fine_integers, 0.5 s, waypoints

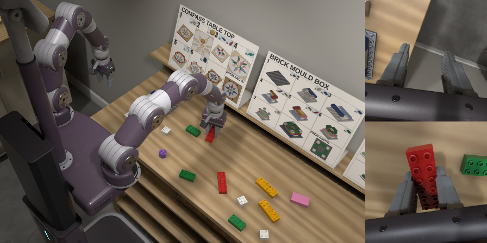R 551 -200 67, 0 -1 -100, -35 94 -1, 30. L 394 322 131, 0 -1 -100, -19 98 0, 48. Base. Camera -405 -883 1448, 49 44 -75, 69 -73 2
55074,-19960,6748,5560,-30882,119,3048,39442,32160,13106,3046,-31224,76,4849,0,0,0

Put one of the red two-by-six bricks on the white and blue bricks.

54191,-404,7256,1005,-31414,20,0,39421,32192,13104,3048,-31231,86,4850,0,-3,0
